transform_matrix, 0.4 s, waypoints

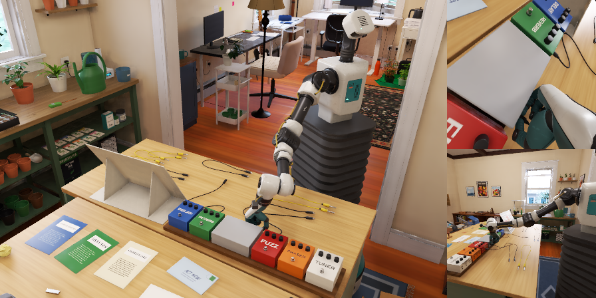R 372 -667 32, 35 23 -91, -74 -52 -42, 1, tips 19 33 107, 19 55 108, 7 44 67, -10 41 59, -22 40 54. Base. Camera 1379 -1299 1051, -80 37 -48, 42 91 0
matrix: 0.573 -0.743 0.345 0.372 -0.819 -0.523 0.233 -0.667 0.007 -0.417 -0.909 0.032; gripper: 0.001; thumb: 0.019 0.033 0.107; index: 0.019 0.055 0.108; middle: 0.007 0.044 0.067; ring: -0.010 0.041 0.059; little: -0.022 0.040 0.054
base: 0.000 0.000 0.000

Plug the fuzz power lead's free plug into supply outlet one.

matrix: 0.573 -0.744 0.345 0.370 -0.820 -0.522 0.236 -0.665 0.005 -0.418 -0.909 0.032; gripper: 0.000; thumb: 0.018 0.035 0.106; index: 0.019 0.053 0.107; middle: 0.007 0.044 0.069; ring: -0.010 0.041 0.061; little: -0.021 0.040 0.056
